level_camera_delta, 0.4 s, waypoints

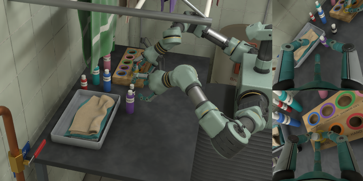R 32 957 1529, -62 78 7, 75 57 34, 24, tips 0 -20 146, 19 11 146, -16 9 146. L 42 856 1248, -63 57 53, 64 0 77, 54, tips 0 35 147, 30 -17 146, -30 -18 147. Base. Camera 1027, 2 57 82, 100 -3 0

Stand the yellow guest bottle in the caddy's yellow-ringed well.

R500502500500500500485t500507497i493492496m502500499 L500500500500500500501t500499500i500500500m500500500 B500500500
